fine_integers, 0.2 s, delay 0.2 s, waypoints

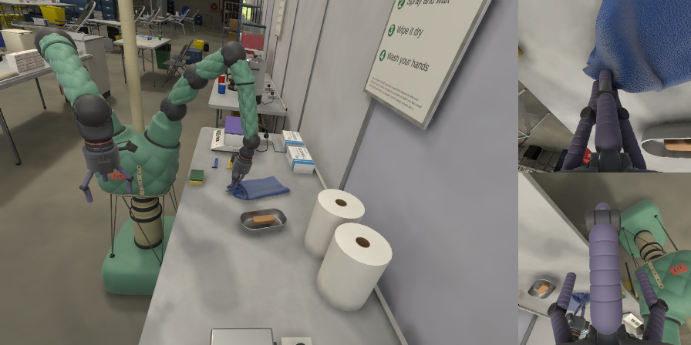R 571 104 261, 0 0 -100, 0 -100 0, 102. L 192 486 53, -2 -22 -98, -18 96 -21, 7. Camera 1212 427 759, -84 14 -52, 8 99 14
57069,10360,26089,31402,17,-27,10194,19192,48598,5287,2765,-30701,3336,738

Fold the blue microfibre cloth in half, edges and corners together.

57065,10397,26106,31409,16,-17,10197,19786,49431,4334,2764,-30655,3422,2
